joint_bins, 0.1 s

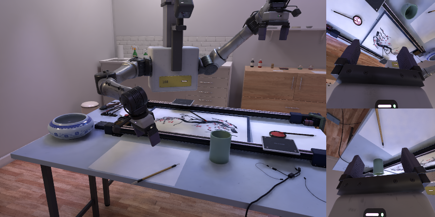R joints 85 32 -84 57 103 -91 89, 657 -254 949, -13 28 -95, -90 -44 0, 94. L joints 146 35 -129 70 131 -104 24, 529 326 1320, 0 0 -100, 0 -100 0, 94. Torso joints 281. Base. Camera 1481 -357 1333, -93 19 -31, 20 98 0

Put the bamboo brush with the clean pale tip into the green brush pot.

125 127 128 126 127 131 126 146 128 128 128 128 128 128 128 255 128 128 128 128
